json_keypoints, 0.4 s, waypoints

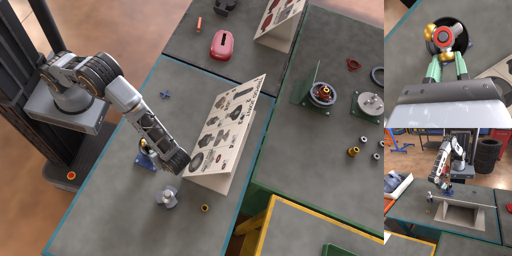R 448 -138 122, -45 35 -82, 61 79 0, 29. Base. Camera 581 -511 1150, -3 44 -90, 97 24 9
{"arm": {"points": [502.5, -180.3, 220.6, 433.2, -157.6, 122.3, 462.9, -119.0, 122.3]}, "base": [0.0, 0.0, 0.000]}

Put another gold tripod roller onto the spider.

{"arm": {"points": [500.1, -178.5, 220.3, 439.0, -144.9, 122.1, 451.3, -129.1, 121.9]}, "base": [0.1, 0.0, 0.000]}
